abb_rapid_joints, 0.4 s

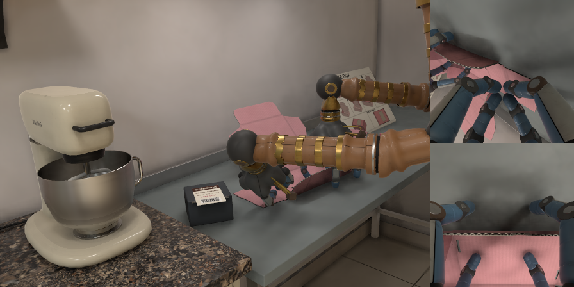R joints -82 -11 46 107 9 -101 -1, 424 -47 882, -3 1 -100, 78 63 -2, 130, tips 0 -75 179, 75 0 179, 1 75 179, -76 1 178. L joints 6 -17 17 106 54 -88 -79, 461 205 915, 32 -69 -65, -42 51 -75, 11, tips 0 16 178, 16 0 177, 0 -15 177, -15 0 177. Torso joints 605. Base. Camera -217 995 1351, 73 -63 -27, -67 -74 -8
T_ROB_R: MoveAbsJ [-82.0,-10.7,46.0,106.9,9.2,-100.5,-0.9], vmax, fine, tool0;
T_ROB_R: g_MoveTo 130.2;
T_ROB_R: Set_thumb [0.0,-75.2,179.1];
T_ROB_R: Set_index [74.7,-0.1,178.8];
T_ROB_R: Set_middle [0.6,74.6,178.6];
T_ROB_R: Set_ring [-75.7,0.7,178.4];
T_ROB_L: MoveAbsJ [5.7,-16.7,16.7,105.6,54.3,-87.6,-78.8], vmax, fine, tool0;
T_ROB_L: g_MoveTo 11.4;
T_ROB_L: Set_thumb [0.0,16.2,177.7];
T_ROB_L: Set_index [16.2,0.5,176.8];
T_ROB_L: Set_middle [0.4,-14.7,176.7];
T_ROB_L: Set_ring [-15.2,-0.2,176.8];
Set_torso [605.3];
Set_base [0.0,0.0,0.0];

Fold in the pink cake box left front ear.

T_ROB_R: MoveAbsJ [-81.8,-9.5,47.3,105.0,9.9,-101.3,-3.3], vmax, fine, tool0;
T_ROB_R: g_MoveTo 115.7;
T_ROB_R: Set_thumb [0.0,-75.0,179.1];
T_ROB_R: Set_index [75.2,-0.1,178.7];
T_ROB_R: Set_middle [5.5,70.6,178.9];
T_ROB_R: Set_ring [-81.5,5.2,178.9];
T_ROB_L: MoveAbsJ [7.7,-27.4,15.8,110.6,57.4,-80.3,-85.8], vmax, fine, tool0;
T_ROB_L: g_MoveTo 2.2;
T_ROB_L: Set_thumb [0.0,9.5,173.9];
T_ROB_L: Set_index [6.7,0.3,171.8];
T_ROB_L: Set_middle [0.4,-5.7,171.7];
T_ROB_L: Set_ring [-6.1,0.2,172.0];
